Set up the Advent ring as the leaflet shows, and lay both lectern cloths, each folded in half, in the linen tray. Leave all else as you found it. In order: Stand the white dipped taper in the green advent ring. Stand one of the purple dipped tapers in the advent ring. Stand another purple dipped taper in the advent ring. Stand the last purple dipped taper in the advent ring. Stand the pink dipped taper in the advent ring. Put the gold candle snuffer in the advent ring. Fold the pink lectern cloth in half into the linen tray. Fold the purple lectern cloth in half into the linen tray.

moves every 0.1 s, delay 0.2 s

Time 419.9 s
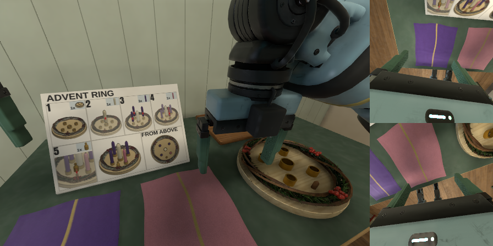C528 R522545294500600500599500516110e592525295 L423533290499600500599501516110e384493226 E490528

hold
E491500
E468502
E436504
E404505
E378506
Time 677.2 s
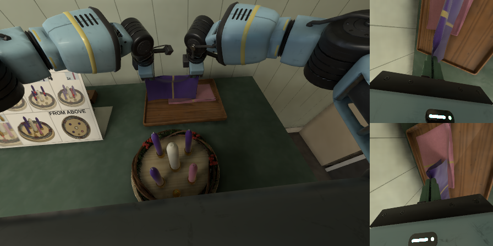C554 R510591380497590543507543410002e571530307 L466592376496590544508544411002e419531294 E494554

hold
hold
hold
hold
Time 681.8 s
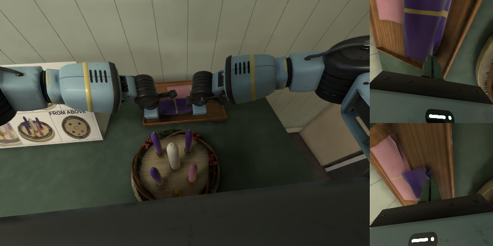C554 R513619354497592538507538408002e581539306 L469620349497592539508539408002e410539292 E494554

R501506492 L501505493
R501504495 L501504495
hold
hold
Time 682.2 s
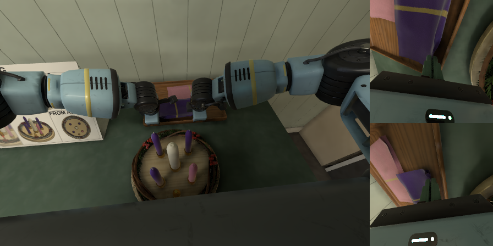C554 R514622350498593537507537407002e582540306 L469623346497592538508538408002e409540291 E494554

hold
R500499500500500500514 L500499499500500500514
R500498499500500500516 L500498499500500500515
hold
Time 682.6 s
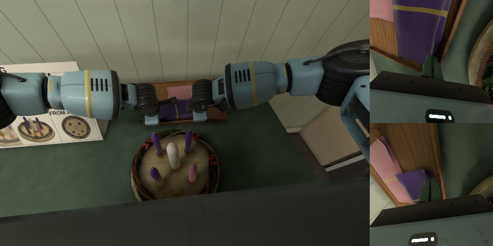C554 R514623349498593537507537407002e582540306 L470623345497592538508538408002e409541291 E494554

hold
hold
L500499500
R500497498 L500496498
R500493497500500500506 L500493497500500500506
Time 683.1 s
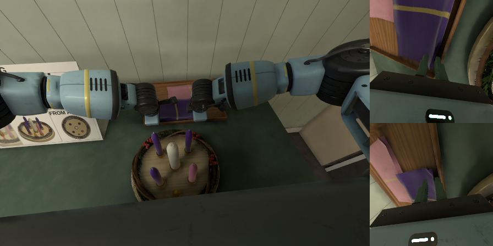C554 R514622349498593537507537407018e582540306 L470623345497592538508538408017e409540291 E494554

R501489496 L500490496e499491499
R501488494499500500506 L501488495499500500507
R501484493 L501484494
R500480493500500500508 L500480493500500500507
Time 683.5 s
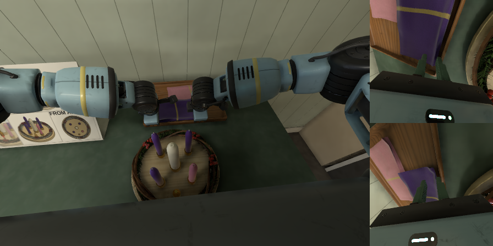C554 R514619348497593537507537407029e583539306 L470620343497592538508538408030e408539291 E494554

R499471497499500500500 L500472497499500500500
R500466501498500500507 L500466501498500500507
R500463503498500500500 L500463504498500500500e499478497
R500463503497500500507e501479497 L500464504498500500507e500478496
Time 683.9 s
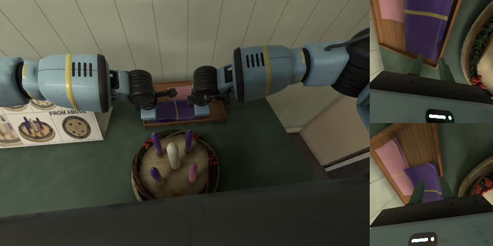C554 R514608346497593536507536407044e585533305 L470609342497593537508537407044e406533290 E494554

R500463503e500477496 L500463503497500500500
R499461504498500500507 L500461503498500499507
R500466501 L500465501498500500500
R500462502499500500507 L500462502499500500507e501481495
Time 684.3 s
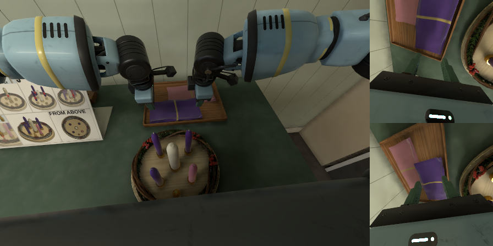C554 R514591347497594533507533406058e586523303 L470592343497594533508533406058e406523288 E494554

R500463501 L500464501e502480495
R500463501499500499507 L500463501499500500507
R499464501 L499463500
R500465500499500500507 L499464500499500500507
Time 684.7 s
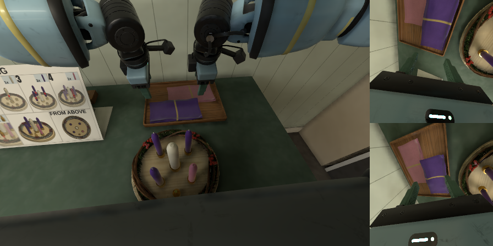C554 R514575348497595531507531405072e587517302 L470576344498595532508532406072e406517286 E494554

R500462500499500500500 L500462500499500500500
R500465501499500500500 L501465500e506483495
R499479501 L500478500
hold
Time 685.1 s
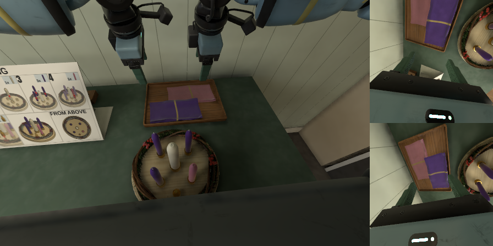C554 R514559348498596529508530405080e586510299 L470560344498595531508531405079e407510284 E494554

hold
hold
hold
hold
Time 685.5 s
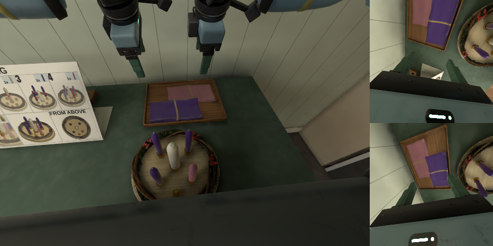C554 R514555348498596529508529405080e585508299 L470556343498595530508531405079e408507283 E494554

hold
hold
hold
hold
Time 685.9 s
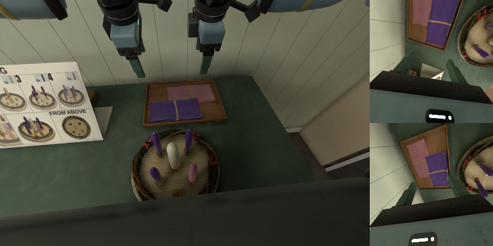C554 R514555348498596529508529405080e585508299 L470556343498595531508531405079e408507283 E494554

hold
hold
hold
hold
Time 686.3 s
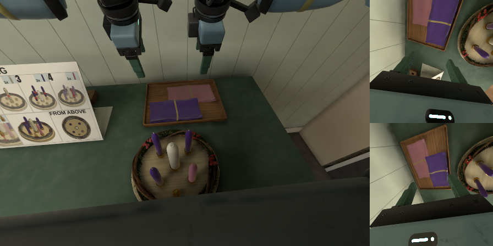C554 R514555348498596529508529405080e585508299 L470556343498595530508531405079e408507283 E494554

done
